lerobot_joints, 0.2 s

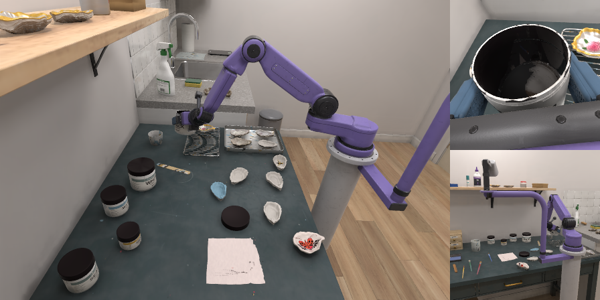R joints 20 -16 53 101 -107 49 -21, 610 -235 134, 43 -75 -50, -89 -43 -13, 88. Camera 471 735 618, -3 -84 -54, -100 0 6
{"j1.pos": 20.2, "j2.pos": -16.4, "j3.pos": 53.5, "j4.pos": 100.6, "j5.pos": -106.7, "j6.pos": 48.7, "j7.pos": -20.6, "grip.pos": 94}

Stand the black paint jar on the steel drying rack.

{"j1.pos": 21.0, "j2.pos": -18.4, "j3.pos": 54.9, "j4.pos": 107.2, "j5.pos": -111.1, "j6.pos": 57.1, "j7.pos": -15.5, "grip.pos": 89}
